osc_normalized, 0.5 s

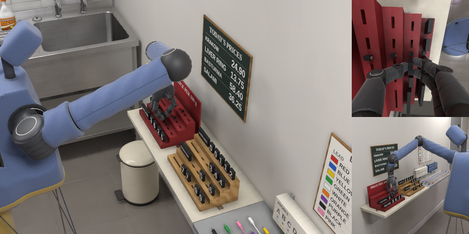R 727 57 103, 2 0 -100, -99 10 -2, 7, tips 0 -15 175, 15 14 178, -15 15 177. Base. Camera -111 -1680 1449, 38 72 -58, 89 -46 1

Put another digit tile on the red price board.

[-0.008, -0.002, -0.009, 0.000, 0.000, 0.000, 1.00, 0.000, 0.000, 0.000, 0.000, 0.000, 0.000, 0.000, -0.003, -0.007, 0.000, 0.000, 0.000]
